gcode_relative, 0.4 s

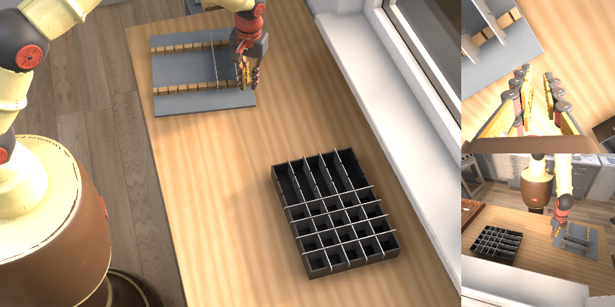R 686 198 123, 0 -1 -100, 73 -69 1, 15. Base. Camera 274 -799 1284, 19 55 -81, 93 -37 -3

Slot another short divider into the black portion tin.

G91 G1 X-19.8 Y111.7 Z-0.3 A0.0 B0.1 C16.2 S14.9
